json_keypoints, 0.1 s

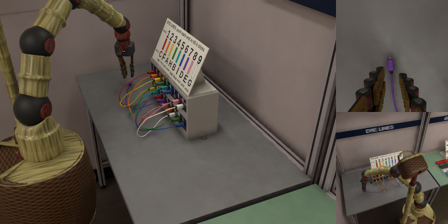R 514 487 930, 8 14 -99, 86 -52 0, 24. Base. Camera 83 -1185 1737, 31 80 -52, 93 -38 -3
{"arm": {"points": [504.0, 470.9, 1048.2, 495.1, 498.8, 929.7, 532.7, 476.1, 929.7]}, "base": [0.0, 0.0, 0.000]}

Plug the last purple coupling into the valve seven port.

{"arm": {"points": [504.3, 471.6, 1036.4, 494.8, 500.6, 918.3, 532.5, 478.2, 917.9]}, "base": [0.2, 0.0, 0.000]}
